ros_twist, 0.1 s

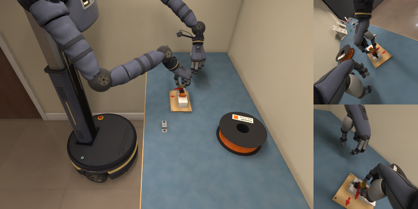R 565 -39 87, 0 0 -100, 98 17 0, 10, tips 17 29 124, 15 63 126, 7 45 70, -10 41 61, -22 41 56. L 619 93 102, 0 0 -100, -11 99 0, 26, tips 15 -27 125, 24 -67 126, 7 -68 125, -10 -40 66, -22 -39 59. Base. Camera 533 -863 729, -9 72 -69, 99 13 1

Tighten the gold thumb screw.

right_twist: {linear: {x: 0.000, y: 0.000, z: 0.000}, angular: {x: 0.00, y: 0.00, z: 0.00}}
right_gripper: {position: 0.010}
right_thumb: {thumb_x: -0.054, thumb_y: 0.016, thumb_z: 0.000}
right_index: {index_x: 0.050, index_y: -0.020, index_z: 0.000}
right_middle: {middle_x: 0.000, middle_y: 0.000, middle_z: 0.000}
right_ring: {ring_x: 0.000, ring_y: 0.000, ring_z: 0.000}
right_little: {little_x: 0.000, little_y: 0.000, little_z: 0.000}
left_twist: {linear: {x: 0.000, y: 0.000, z: 0.000}, angular: {x: 0.00, y: 0.00, z: 0.00}}
left_gripper: {position: 0.026}
left_thumb: {thumb_x: 0.000, thumb_y: 0.000, thumb_z: 0.000}
left_index: {index_x: 0.000, index_y: 0.000, index_z: 0.000}
left_middle: {middle_x: 0.000, middle_y: 0.000, middle_z: 0.000}
left_ring: {ring_x: 0.000, ring_y: 0.000, ring_z: 0.000}
left_little: {little_x: 0.000, little_y: 0.000, little_z: 0.000}
cmd_vel: {linear: {x: 0.000, y: 0.000}, angular: {z: 0.00}}
